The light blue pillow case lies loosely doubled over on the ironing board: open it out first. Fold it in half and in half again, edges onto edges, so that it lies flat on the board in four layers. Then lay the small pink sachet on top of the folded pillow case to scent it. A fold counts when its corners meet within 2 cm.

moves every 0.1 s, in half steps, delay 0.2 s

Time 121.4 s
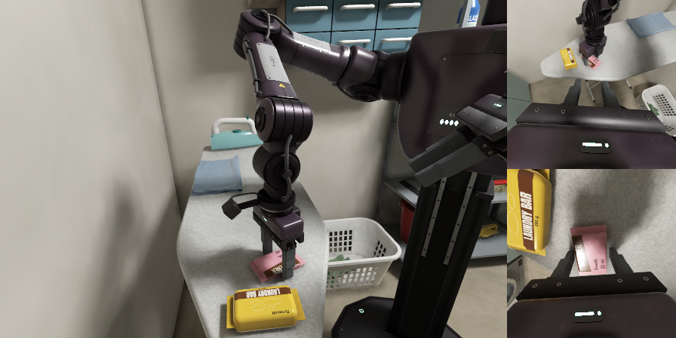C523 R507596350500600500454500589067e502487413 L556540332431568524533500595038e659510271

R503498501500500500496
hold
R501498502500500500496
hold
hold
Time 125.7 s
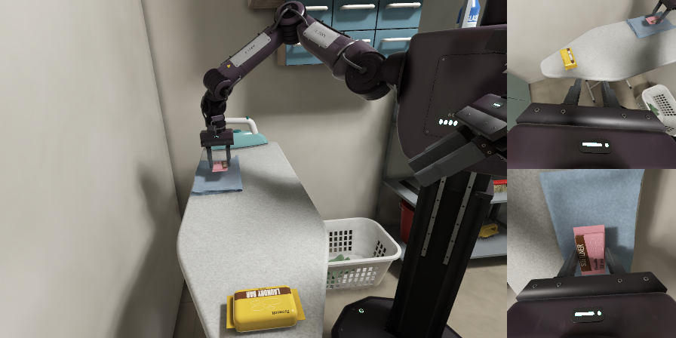C523 R464588462500600500400500491051e529475468 L555540333431568524533500595038e660510271

R501520508
R503508501
hold
R502498499
hold
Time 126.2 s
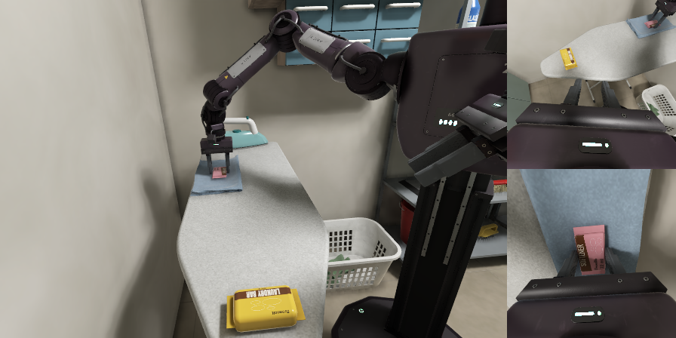C523 R463595466500600500400500491051e526480468 L555540332431568524533500595038e660510271

hold
R503498501500498500521
hold
hold
hold
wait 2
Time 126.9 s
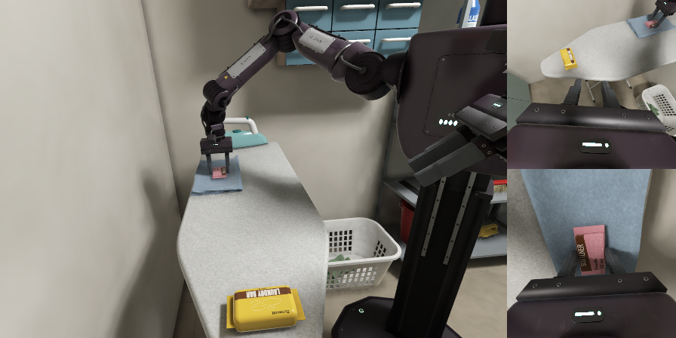C523 R462595466500600500400500491058e526480468 L555540333431568524533500595038e660510271

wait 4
R504498499
hold
R504496501
hold
hold
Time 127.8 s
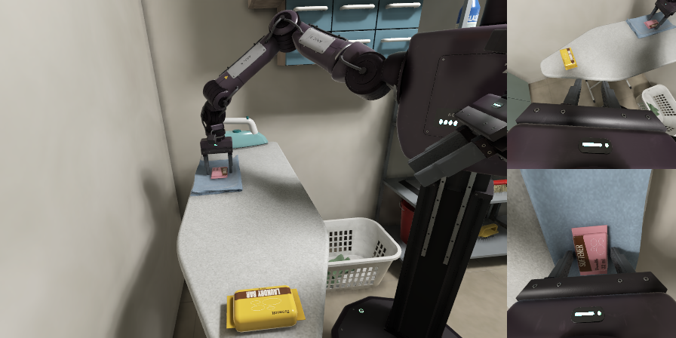C523 R463595466500600500400500491072e526480468 L555540333431568524533500595038e660510271

R502490499
R503478501
R503464503
R505454509
R504450526
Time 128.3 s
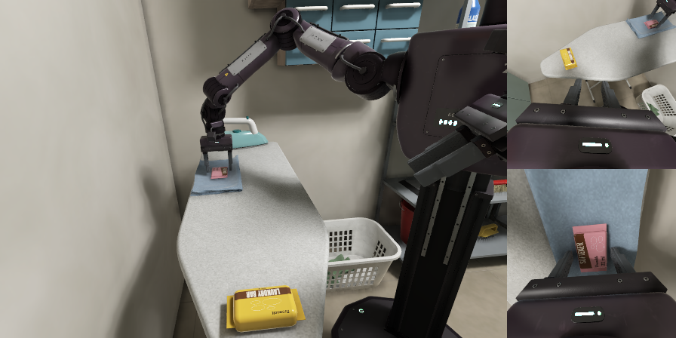C523 R463591466500600500400500491072e527479468 L555540333431568524533500595038e660510271

R504454543
R503460560
R503466571
R503476558
R504482537
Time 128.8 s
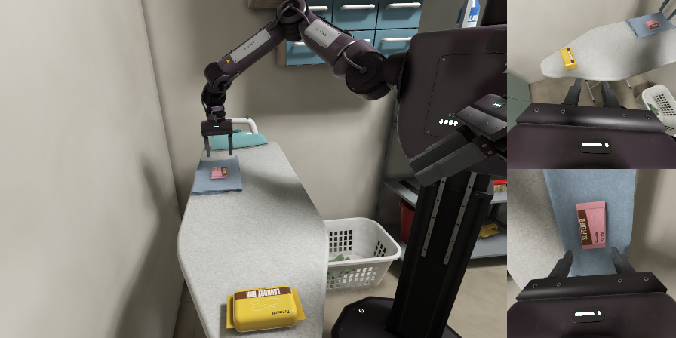C523 R463580477500600500400500491072e531473468 L555540333431568524533500595038e660510271

R504490518
hold
hold
hold
R505508509500500500480
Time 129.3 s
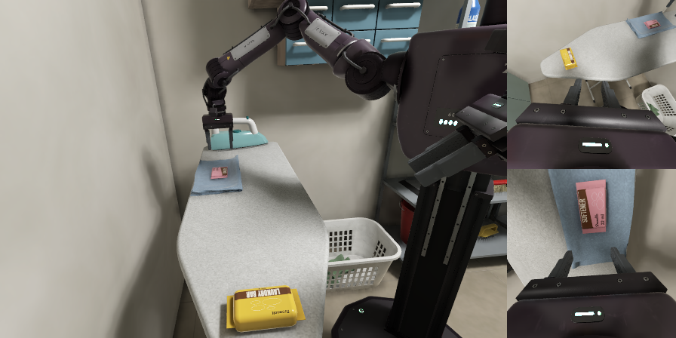C523 R463577484500600500400500491072e532472468 L555540332431568524533500595038e660510271

R507518521500500500460
R506524532
R506528536501500502460
R506532536500500500460
R506532538500500500460
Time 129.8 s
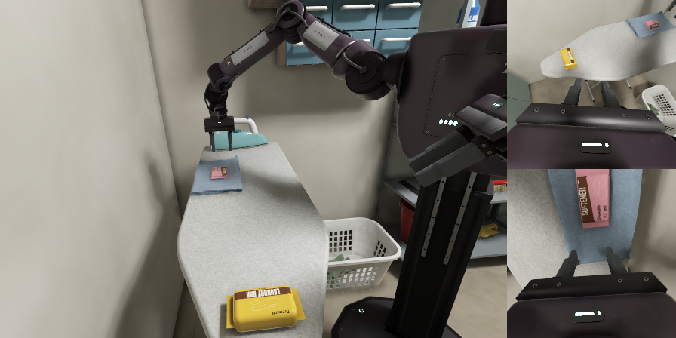C523 R464581489500600500400500491047e531474469 L555540333431568524533500595038e660510271

R508532537
R509528533
R514524523
R522520514
R526518508
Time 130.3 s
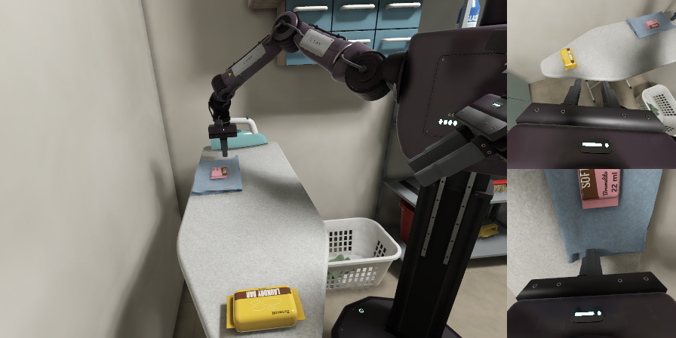C523 R465590499500600500400500491000e528481471 L555540333431568524533500595038e660510271

R525514506
R527508504
R528502501
R528498503
R528498503
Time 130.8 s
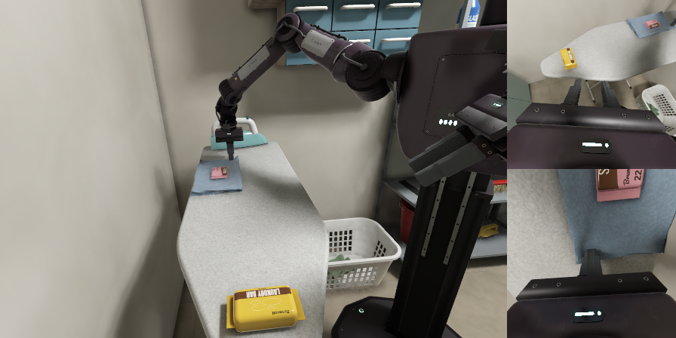C523 R471595501500600500400500491000e531481473 L555540333431568524533500595038e660510271

R528500501
R526500502
R518498503
R509496501
R504484501
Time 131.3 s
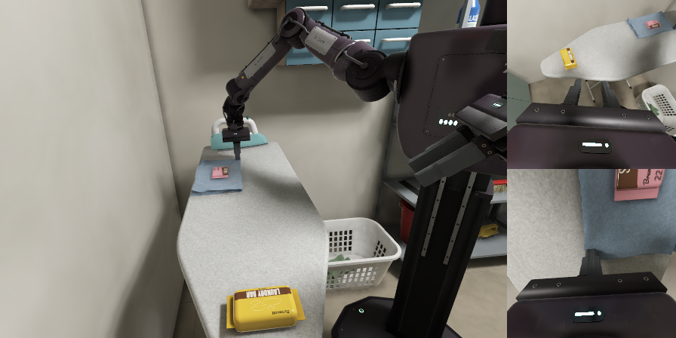C523 R478595501500600500400500491000e535478474 L555540333431568524533500595038e660510271

R502472499
R503466501
R504468499
R504480499
hold
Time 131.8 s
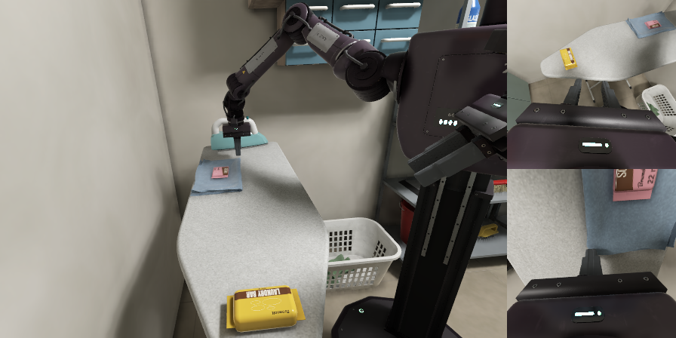C523 R478589502500600500400500491000e537475474 L555540333431568524533500595038e660510271

hold
hold
R508484497500500500532
R512468492500500500540
R521444487501500502540
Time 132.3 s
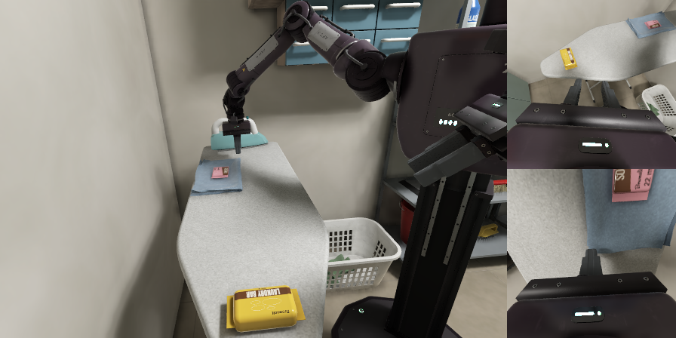C523 R479588501500600500400500491000e538474473 L555540333431568524533500595038e660510271

R529428480501500502540
R539418477500500500540
R543422477499500498540
R537440484500500500540
R528460489500500500532e551506527
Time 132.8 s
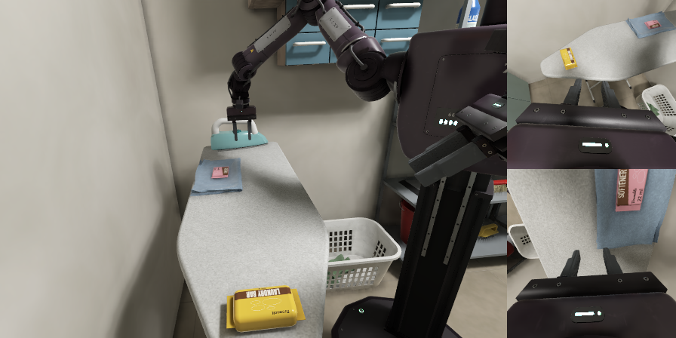C523 R486570497500600500400500491051e547463470 L556540332431568524533500595038e660510271

R524468490e563552569
R525468492e558570573
R527468491e544566557
R524470490e529556541
R516482490499500498500e512536523
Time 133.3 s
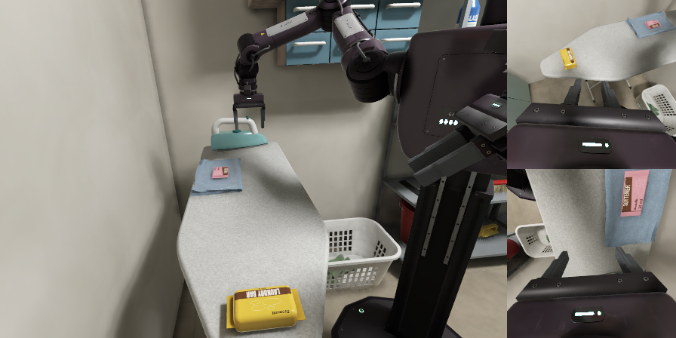C523 R493560493499600501400499491090e563467478 L555540333431568524533500595038e659510271

R507492496
hold
hold
hold
hold
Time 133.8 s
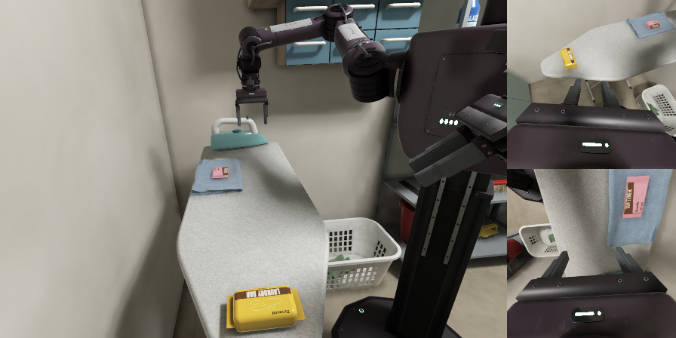C523 R495556492500600500400500491090e568475484 L555540332431568524533500595038e660510271

R487510481500500500485e483490493
R467522458500500500470e463492491
R451532441
R441536431500500500460e437514496
R437538426499500503463e430516492
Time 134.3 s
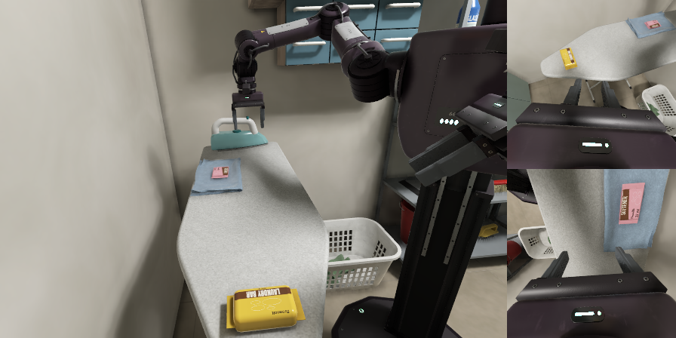C523 R490560486501600500400501491089e564473483 L556540333431568524532500595038e660510271

R439540425501500502463e427520489
R442538427e423512477
R440538427500500500476e421516472
R439538425
R439540425499500503484
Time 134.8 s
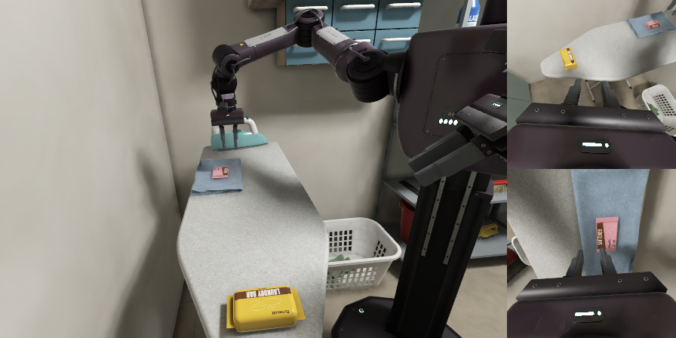C523 R473571466501600501400501491024e544477480 L555540333431568524533500595038e660510271

R440538427e426544468
R440538429e425542458
R449538435e432542455
R458538443e444540458
R466536455e453536461
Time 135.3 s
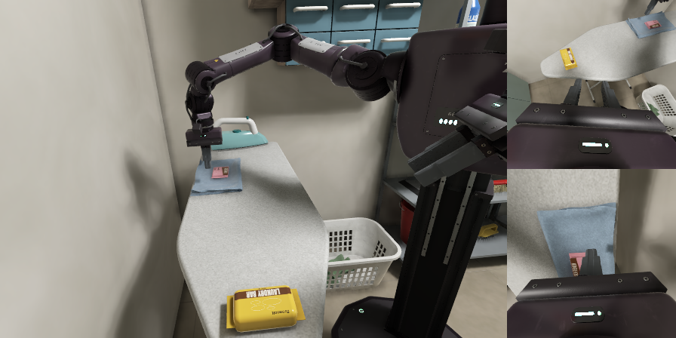C523 R455582446500600500400500491000e524488471 L555540333431568524533500595038e660510271

R473534465e461532465
R485532475e475520475
R495528485e482508479
R501518485500500500500e489506485
R503508484
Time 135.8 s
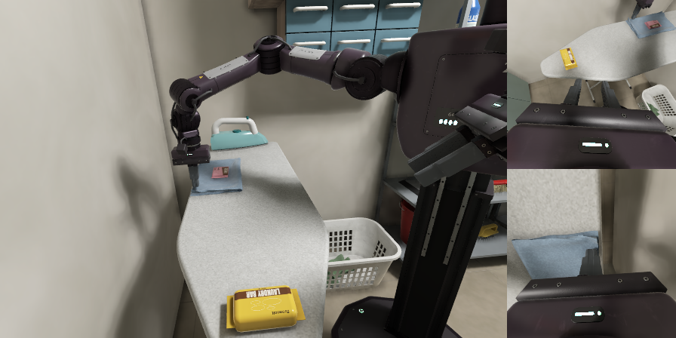C523 R447593435500600500400500491000e512496461 L555540333431568524533500595038e660510271

R504504482
R504500480
R505500484
R505500490
hold
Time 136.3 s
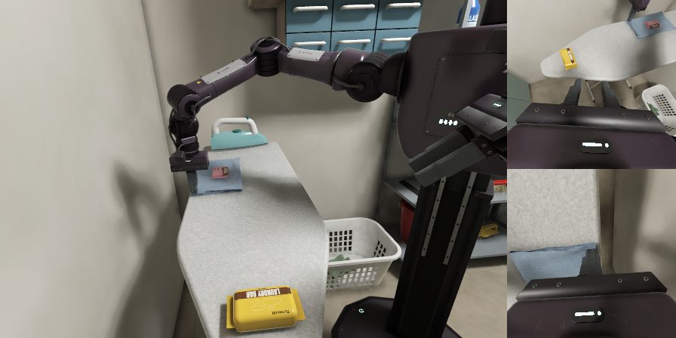C523 R447595430500600500400500491000e510497458 L555540333431568524533500595038e660510271

R504500499
hold
R504496501
R504482501
R504468501
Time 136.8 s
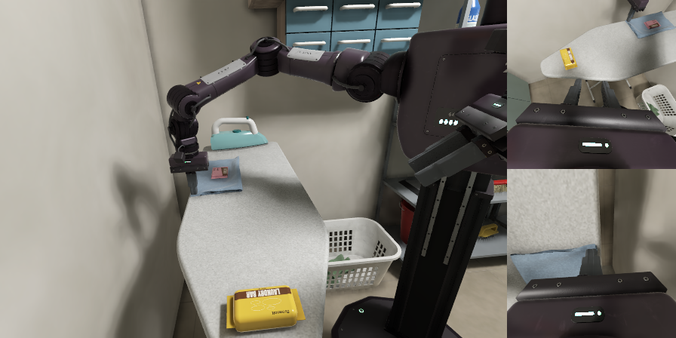C523 R447595429500600500400500491000e510497458 L556540333431568524533500595038e660510271

R504464501
R505468503
R505478503
hold
hold
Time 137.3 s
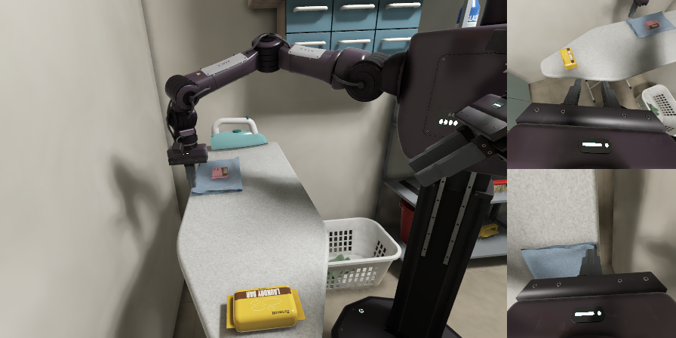C523 R447588429500600500400500491000e511494458 L555540332431568524533500595038e660510271

hold
hold
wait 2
R507496502
hold
hold
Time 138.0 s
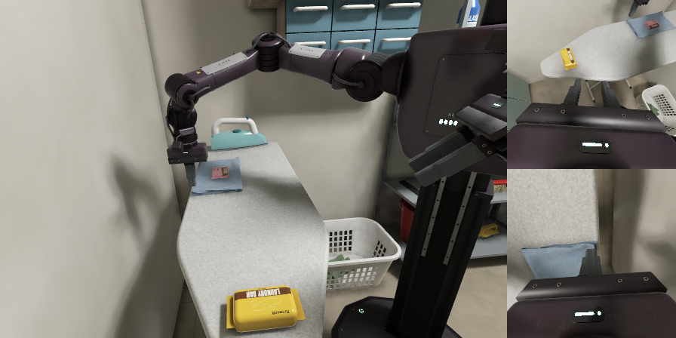C523 R447588429500600500400500491000e511494458 L555540333431568524533500595038e660510271

hold
R513486506500500500525e505488503
R525472511500500500540e518464509
R540450518501500502540e534436512
R554436528500500500540e549430521
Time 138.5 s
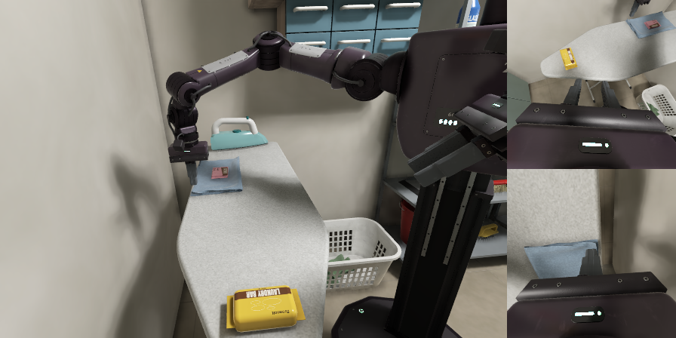C523 R448586430500600500400501491000e512493459 L555540332431568524533500595038e660510271

R564432540500500500540e561438530
R568438547500500500540e568444532
R571446554499500498527
R572450558499500498523
R573452560
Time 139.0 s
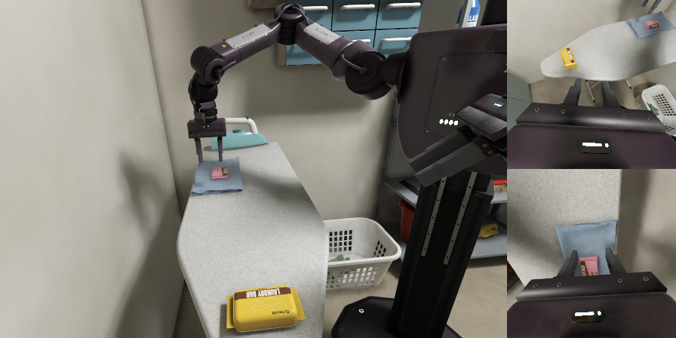C523 R463570440499600500400499491059e527475466 L556540333431568524533500595038e660510271

R573452560500500500510
R572450558e581486528
R570452559500500500505e580492524
R568454557e577490514
R563458555e565516525
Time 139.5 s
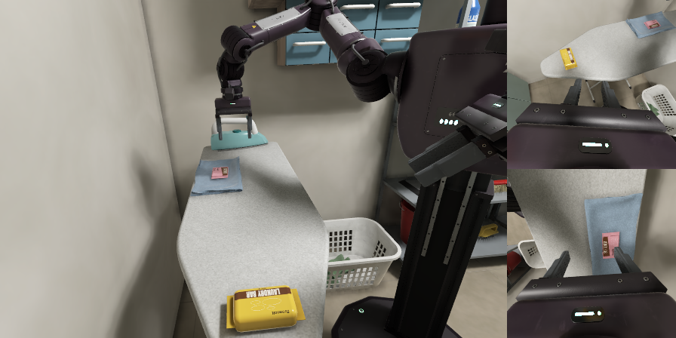C523 R482557456499600500400499491090e551466474 L556540332431568524533500595038e660510271

R549468540e544540536
R532480525e520540529
R515490512e503522514
R505496503e495508504
hold
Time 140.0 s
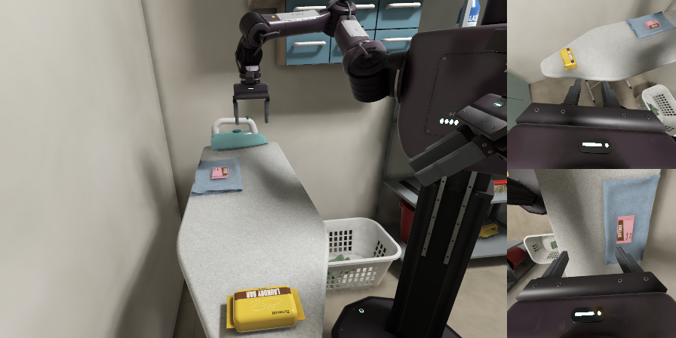C523 R495549467499600499400499491090e568471482 L556540333431568524533500595038e660510271

hold
hold
hold
R501498502
R500498500
